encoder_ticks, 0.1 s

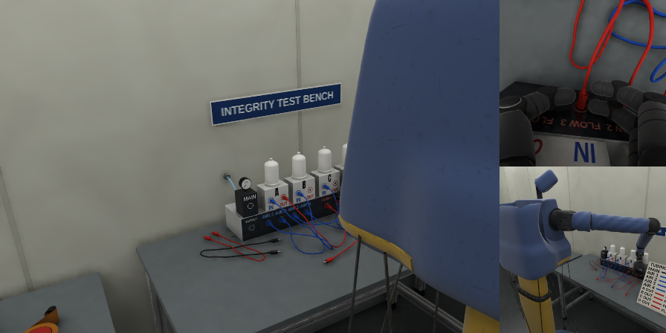R joints 82 58 -119 86 -48 -5 31, 750 -549 48, 12 0 -99, 4 100 0, 18, tips 0 -21 159, 15 20 160, -15 19 160. Torso joints 934. Base. Camera -361 719 799, 79 -52 -32, -57 -82 -6
2985,2706,695,3030,1497,1985,2396,18,0,-21,159,15,20,160,-15,19,160,934,0,0,2048

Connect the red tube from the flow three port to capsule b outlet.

2984,2706,695,3030,1497,1985,2396,19,0,-22,159,15,20,160,-15,20,160,934,0,0,2048
